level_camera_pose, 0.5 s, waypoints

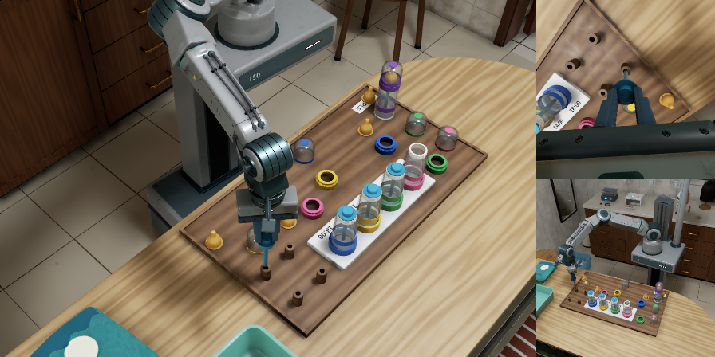R 10 1099 806, 0 100 0, -99 0 -11, 21. Base. Camera 1260, 1 76 65, 100 -1 0
R502775451500600500401500489021 B500500500

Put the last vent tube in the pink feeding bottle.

R518757463500600499401500489012 B500500501
